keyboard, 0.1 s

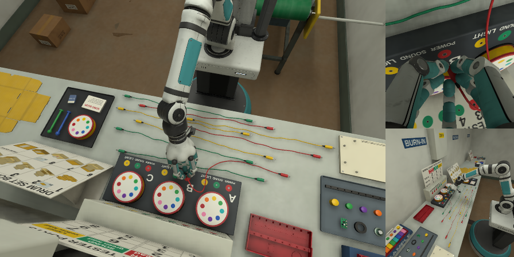R -68 732 138, 10 82 -56, 20 -57 -80, 17, tips 0 -17 147, 15 -5 147, 10 13 147, -11 13 147, -15 -5 147. Base. Camera 819, -5 92 39, 100 6 0

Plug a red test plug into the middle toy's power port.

> f1 x15
